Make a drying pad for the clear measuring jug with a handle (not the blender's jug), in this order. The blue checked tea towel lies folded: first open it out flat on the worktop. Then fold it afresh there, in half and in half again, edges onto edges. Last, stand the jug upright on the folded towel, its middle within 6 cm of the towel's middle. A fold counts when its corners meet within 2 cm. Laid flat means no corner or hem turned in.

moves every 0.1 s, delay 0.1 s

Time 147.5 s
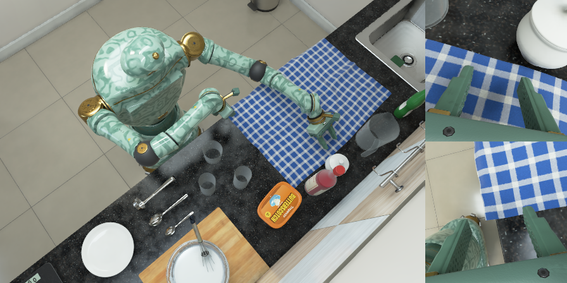C570 R517801394533590528564500424060e445759331 L628814364555566449433499426052e551801441

L524499552502488501500
L524498551501487500505
L524498551500487500500
L524498551500487499505
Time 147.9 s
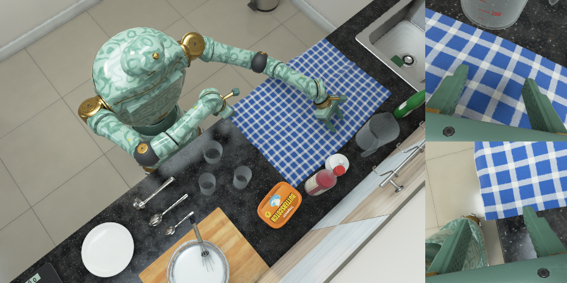C570 R517801394533590528565500424060e445759331 L638814386563567461447500415063e553801452

L525498552500487499500
L525498551500487499505
L524498550500488498500
L524499551499488497505
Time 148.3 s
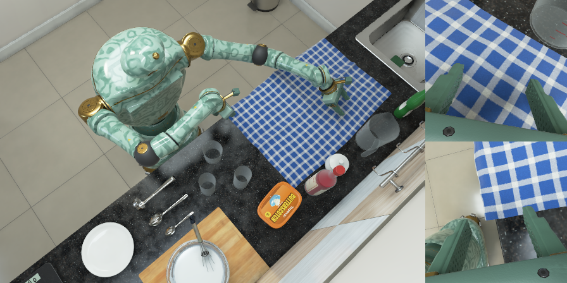C570 R517801394533590528564500424060e445759331 L648813407570566473464500407073e553799461

L524498551499487497500
L523499548499488497500
L517505536499491497500
L510512522499495498500
